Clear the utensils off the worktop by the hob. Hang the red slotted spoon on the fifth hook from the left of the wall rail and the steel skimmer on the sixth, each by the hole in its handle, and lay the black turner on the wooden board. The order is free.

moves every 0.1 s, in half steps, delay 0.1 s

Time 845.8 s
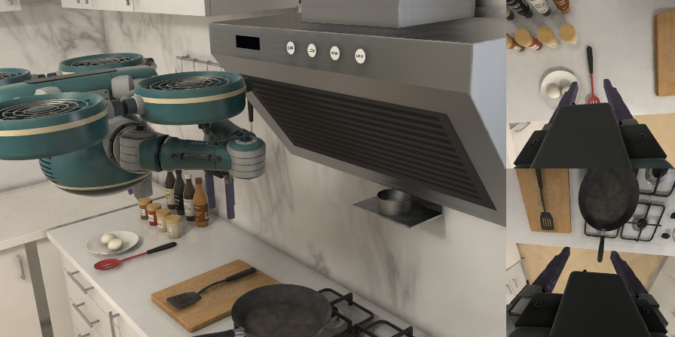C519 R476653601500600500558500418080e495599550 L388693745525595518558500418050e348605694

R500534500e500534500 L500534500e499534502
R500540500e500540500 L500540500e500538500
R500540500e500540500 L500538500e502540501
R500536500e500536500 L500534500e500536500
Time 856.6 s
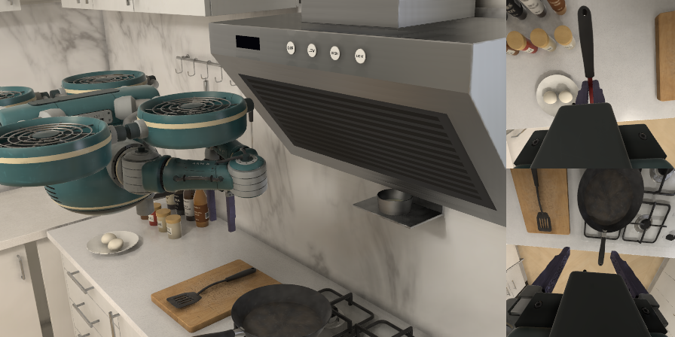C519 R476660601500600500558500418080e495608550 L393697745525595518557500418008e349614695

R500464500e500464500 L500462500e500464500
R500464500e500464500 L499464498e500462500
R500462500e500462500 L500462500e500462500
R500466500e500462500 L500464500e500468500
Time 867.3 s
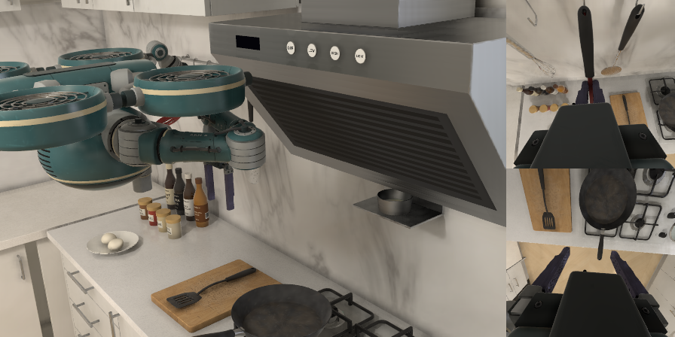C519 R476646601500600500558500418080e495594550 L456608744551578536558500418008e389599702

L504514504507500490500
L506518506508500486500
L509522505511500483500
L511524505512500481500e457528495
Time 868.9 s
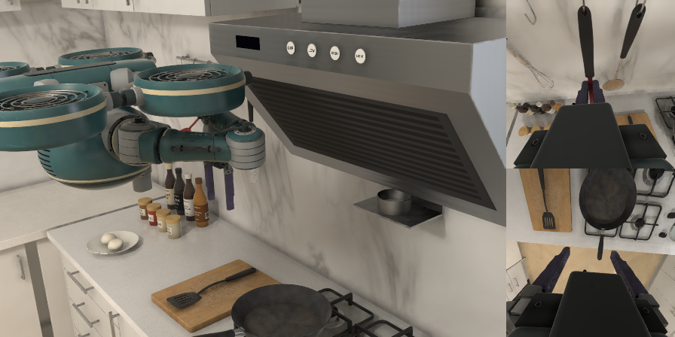C519 R476646601500600500558500418080e495593550 L460617747566558547558500418008e376610701

L513520512512500484500
L516524512512500481500
L516520512512500481500
L516520512514500480500
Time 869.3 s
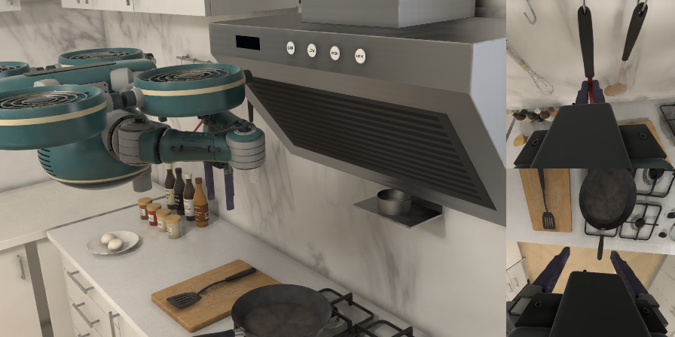C519 R476646601500600500558500418080e495593550 L462620749571549550558500418008e373614699

L516518512514500480500
L517518511512500481500
L517516511514500483500
L519516512515500481500
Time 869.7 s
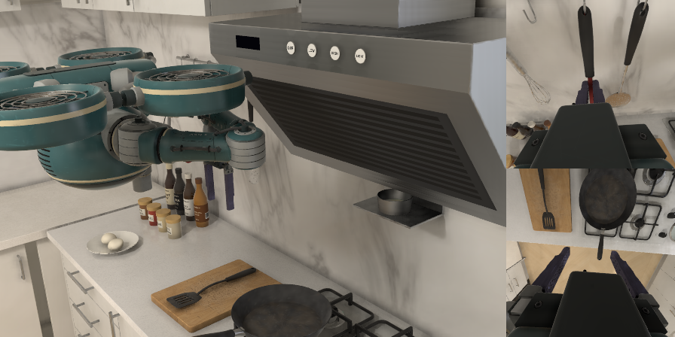C519 R476646601500600500558500418080e495593550 L466624751577533554558500418008e371620696

L517512511512500481500
L511508505
L504502501503500497500
hold
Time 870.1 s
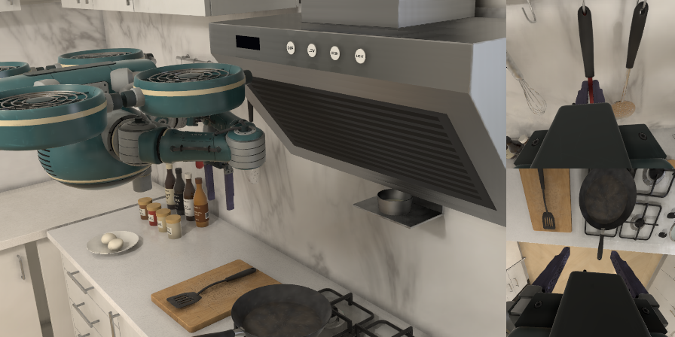C519 R476646601500600500558500418080e495593550 L469627753580519556558500418008e374626692

hold
L500500500
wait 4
L507502507504500493500
L514504511510500487500
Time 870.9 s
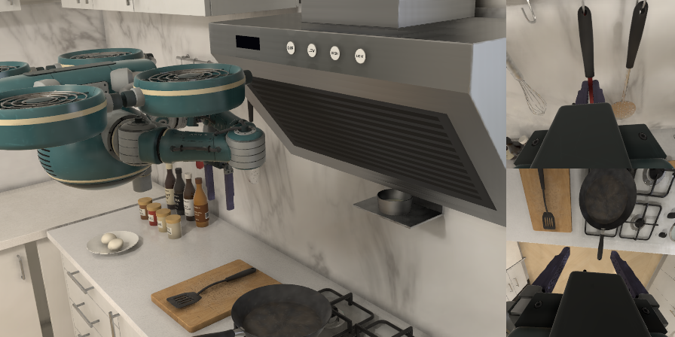C519 R476646601500600500558500418080e495593550 L469627754580518557557500418008e374626692

L516506512511498486500
L514506511508498486500
L514506511508500486500
L516506512510500487500
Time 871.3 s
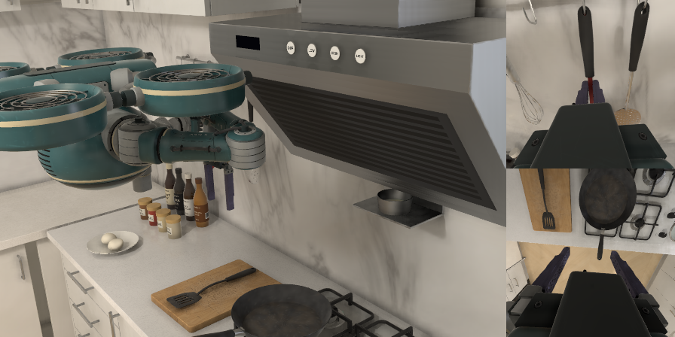C519 R476646601500600500558500418080e495593550 L473629756581505558558500418008e378630690

L516504512510500487500
L514504511510500487500
L514504511508500488500
L514504511507500490500
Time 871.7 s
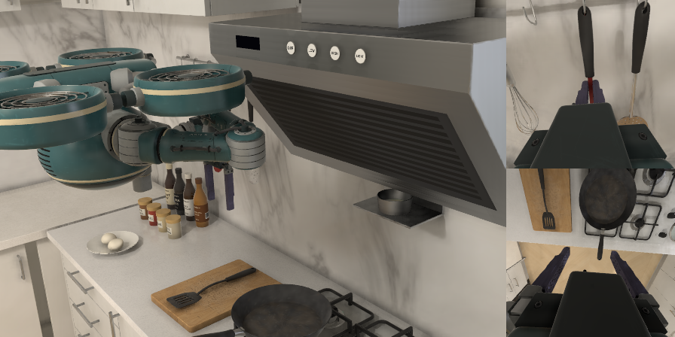C519 R476646601500600500558500418080e495593550 L476630759582493557558500418008e384631688

L513504510507500490500
L512504508507500490500
L510504507505498491500
L510502507504498493500
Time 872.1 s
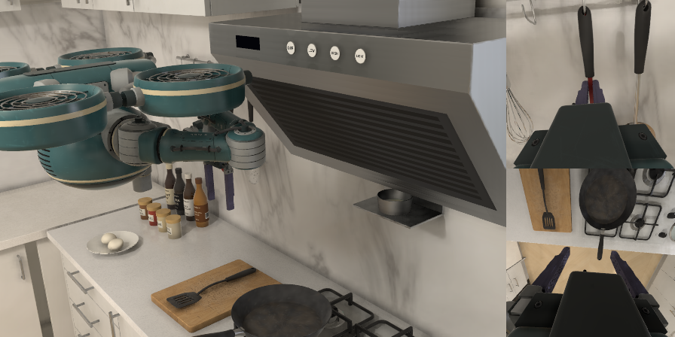C519 R476646601500600500558500418080e495593550 L479631761581483557558500418008e391629689

L510502507504500493500
L509502505504500496500
L506502506504500496500
L504502504
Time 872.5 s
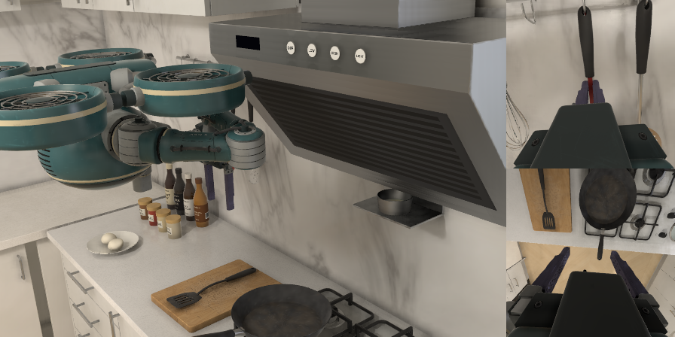C519 R476646601500600500558500418080e495593550 L481631762580478556558500418008e397627688

hold
hold
hold
L500500500501500499500
hold
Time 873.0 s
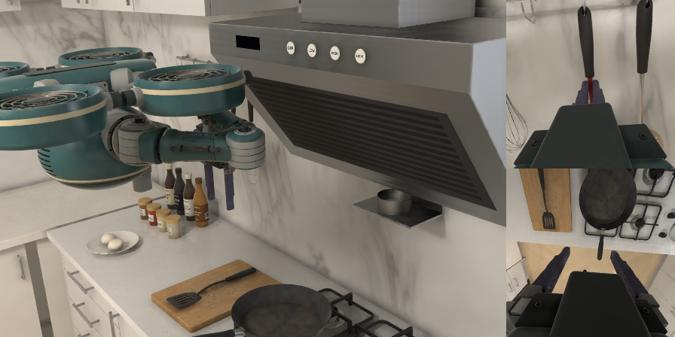C519 R476646601500600500558500418080e495593550 L481631762579477556558500418008e400625688

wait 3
L500500500500500500540
L500500500500500500540
L500500500500500500540
L500500500500500500540
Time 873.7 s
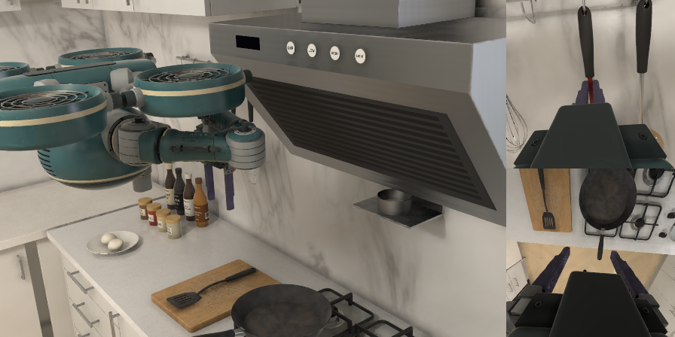C519 R476646601500600500558500418080e495593550 L481631762579476556558500418008e401625688

L500500500500500500539
hold
hold
hold
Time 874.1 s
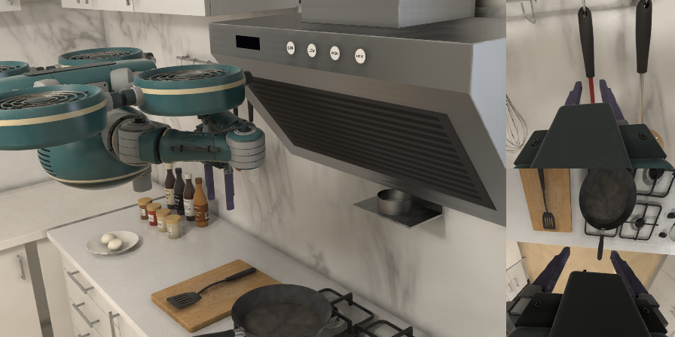C519 R476646601500600500558500418080e495593550 L481631762579476556558500418038e401625688

hold
hold
L496502499
L487504490499500501500
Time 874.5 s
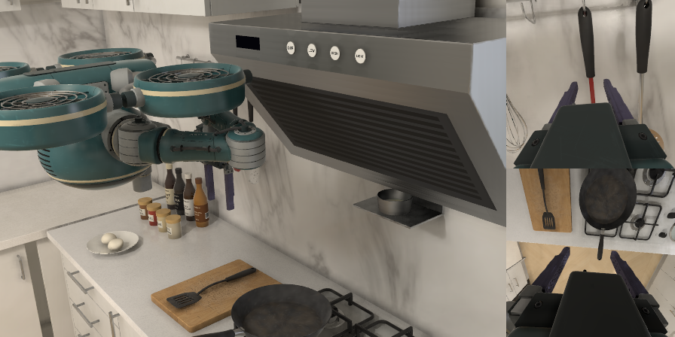C519 R476646601500600500558500418080e495593550 L481631762579476556558500418050e401625688

L474506484497500503500
L466508478496500504500
L461508477496500504505
L457508473497500506500
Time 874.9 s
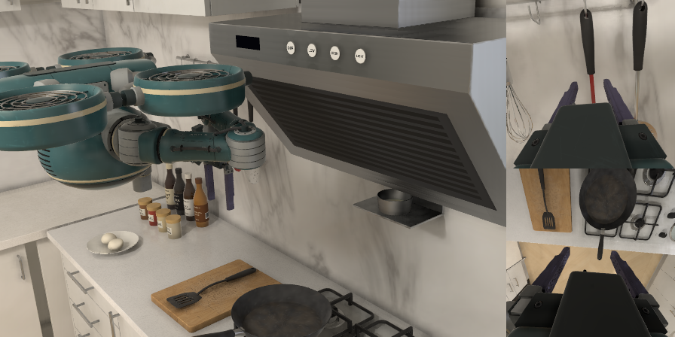C519 R476646601500600500558500418080e495593550 L476633759580479557558500418050e391631687

L451506470497500506510
L447506469496500504500
L446504470496502504510
L444502472497502506500
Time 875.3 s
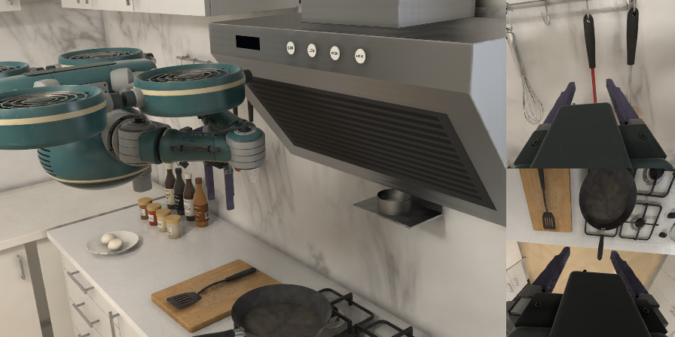C519 R476646601499600500558500418080e495593550 L466635753580485558558500419060e376637682

L444500474497500506511
L449500479497500503500
L454500481497500503500
L463500484
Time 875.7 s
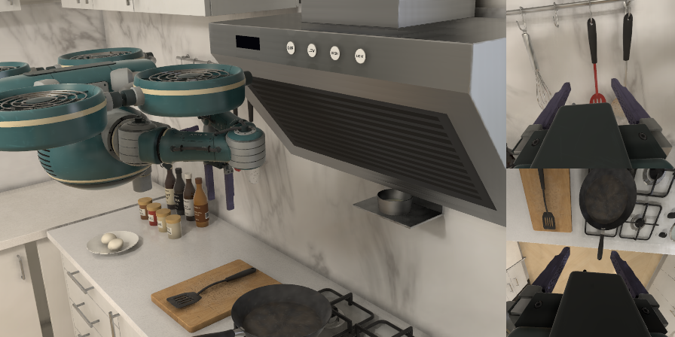C519 R476646601499600500558500418080e495593550 L454635747581490558558500418080e363638677

L474502489499500501500
L487500496
hold
L500500500
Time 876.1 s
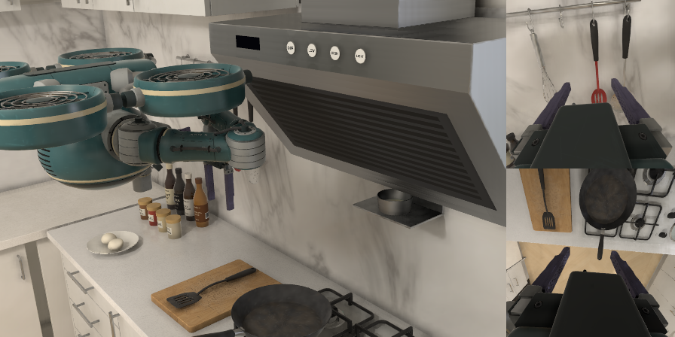C519 R476646601500600500558500418080e495593550 L448635745581492558558500418080e357638675

hold
E501507
E506529
E512561
E519594
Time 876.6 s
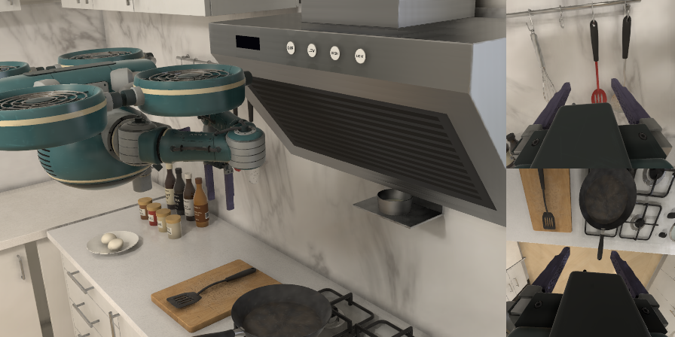C519 R476646601500600500558500418080e495593550 L448635745581491558558500418080e357638675

E523616
E525622
E522609
E516580
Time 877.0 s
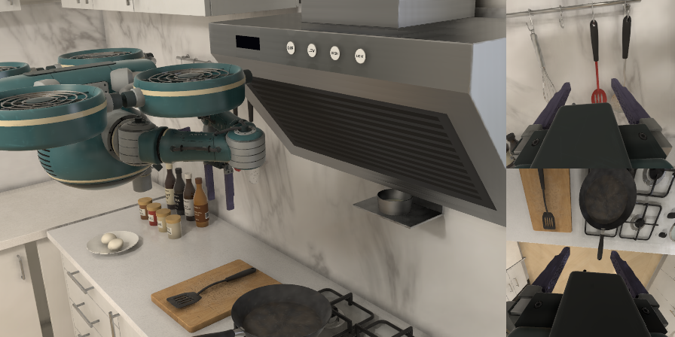C519 R476646601500600500558500418080e495593550 L448635745581491558558500418080e357638675

hold
hold
hold
hold
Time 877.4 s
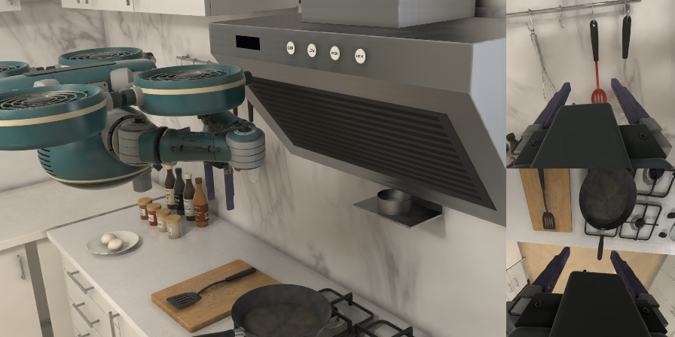C519 R476646601500600500558500418080e495593550 L448635745581491558558500418080e357638675

hold
hold
hold
hold
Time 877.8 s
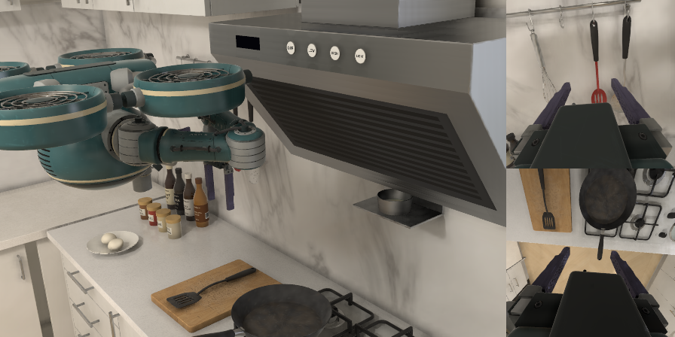C519 R476646601500600500558500418080e495593550 L448635745581491558558500418080e357638675

hold
hold
hold
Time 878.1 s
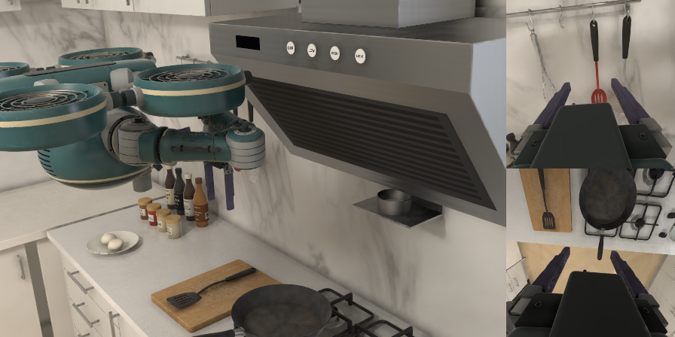C519 R476646601500600500558500418080e495593550 L448635745581491558558500418080e357638675

hold
hold
hold
hold
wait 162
done
